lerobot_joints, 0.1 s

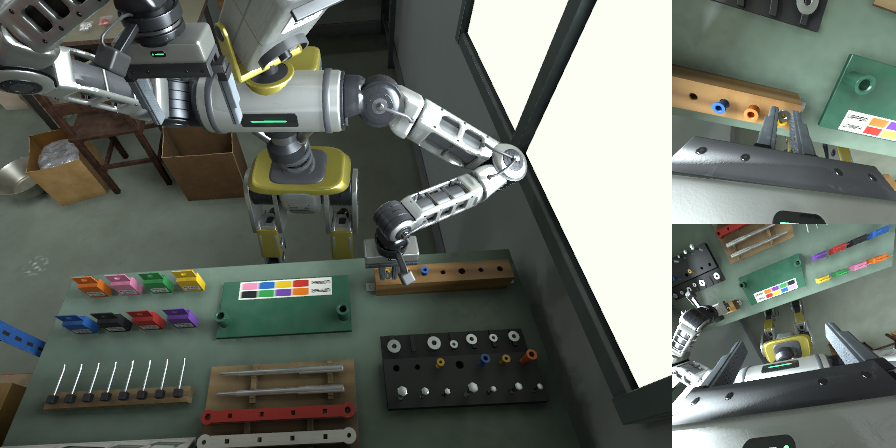R joints 138 20 -77 87 -41 115 -95, 275 -51 545, 0 0 -100, 0 -100 0, 110. L joints 24 64 -40 136 64 -97 64, 289 252 99, 0 0 -100, 11 -99 0, 17. Torso joints 448. Base. Camera 715 206 881, -58 -9 -81, -7 100 -6
{"right_j1.pos": 137.8, "right_j2.pos": 19.5, "right_j3.pos": -76.9, "right_j4.pos": 87.4, "right_j5.pos": -41.3, "right_j6.pos": 115.1, "right_j7.pos": -95.0, "right_grip.pos": 100, "left_j1.pos": 23.7, "left_j2.pos": 64.2, "left_j3.pos": -40.0, "left_j4.pos": 135.5, "left_j5.pos": 63.8, "left_j6.pos": -97.5, "left_j7.pos": 64.0, "left_grip.pos": 15, "t1.pos": 448.3, "forward.pos": 0.0, "left.pos": 0.0, "turn_left.pos": 0.0}

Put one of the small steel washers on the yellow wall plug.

{"right_j1.pos": 137.8, "right_j2.pos": 19.5, "right_j3.pos": -76.9, "right_j4.pos": 87.4, "right_j5.pos": -41.3, "right_j6.pos": 115.1, "right_j7.pos": -95.0, "right_grip.pos": 100, "left_j1.pos": 21.6, "left_j2.pos": 65.7, "left_j3.pos": -40.2, "left_j4.pos": 137.9, "left_j5.pos": 62.9, "left_j6.pos": -96.1, "left_j7.pos": 65.5, "left_grip.pos": 0, "t1.pos": 448.3, "forward.pos": -0.1, "left.pos": 0.0, "turn_left.pos": 0.0}
